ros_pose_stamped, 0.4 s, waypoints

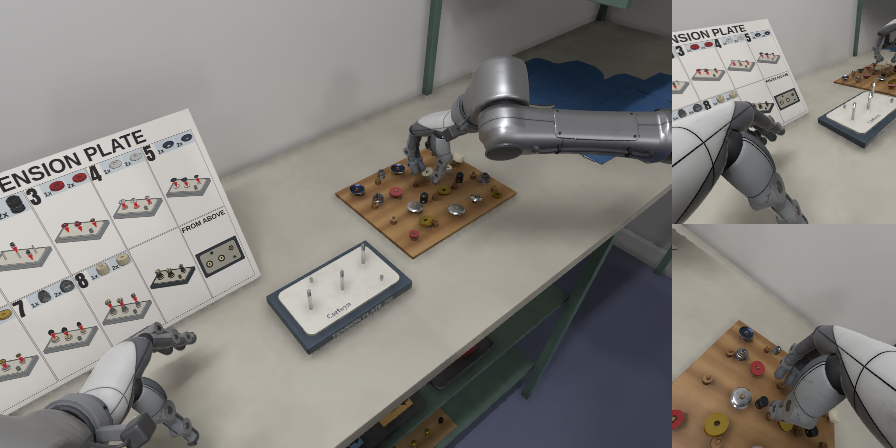R 605 -422 82, 0 0 -100, 99 -12 0, 28, tips 15 28 135, 25 72 136, 6 72 135, -11 43 71. L 532 127 78, -6 -45 -89, -91 40 -14, 104, tips 9 10 133, 25 -112 135, 6 -113 135, -11 -113 131. Base. Camera 189 160 601, 56 -47 -68, -67 -74 -4
right_pose: {position: {x: 0.6050, y: -0.4219, z: 0.0815}, orientation: {x: -0.748, y: -0.663, z: -0.001, w: 0.001}}
right_gripper: {position: 0.0279}
right_thumb: {thumb_x: 0.0149, thumb_y: 0.0283, thumb_z: 0.1346}
right_index: {index_x: 0.0254, index_y: 0.0724, index_z: 0.1356}
right_middle: {middle_x: 0.0064, middle_y: 0.0723, middle_z: 0.1353}
right_ring: {ring_x: -0.0109, ring_y: 0.0435, ring_z: 0.0713}
left_pose: {position: {x: 0.5321, y: 0.1266, z: 0.0781}, orientation: {x: 0.517, y: -0.823, z: 0.182, w: 0.150}}
left_gripper: {position: 0.1037}
left_thumb: {thumb_x: 0.0088, thumb_y: 0.0099, thumb_z: 0.1331}
left_index: {index_x: 0.0249, index_y: -0.1125, index_z: 0.1348}
left_middle: {middle_x: 0.0065, middle_y: -0.1126, middle_z: 0.1353}
left_ring: {ring_x: -0.0114, ring_y: -0.1133, ring_z: 0.1313}
base: {forward: 0.0000, left: 0.0000, turn_left: 0.000}

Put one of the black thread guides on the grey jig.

right_pose: {position: {x: 0.6028, y: -0.4224, z: 0.0306}, orientation: {x: -0.751, y: -0.660, z: 0.000, w: 0.002}}
right_gripper: {position: 0.0285}
right_thumb: {thumb_x: 0.0148, thumb_y: 0.0278, thumb_z: 0.1338}
right_index: {index_x: 0.0256, index_y: 0.0729, index_z: 0.1349}
right_middle: {middle_x: 0.0064, middle_y: 0.0725, middle_z: 0.1354}
right_ring: {ring_x: -0.0109, ring_y: 0.0435, ring_z: 0.0720}
left_pose: {position: {x: 0.5322, y: 0.1266, z: 0.0781}, orientation: {x: 0.517, y: -0.823, z: 0.182, w: 0.150}}
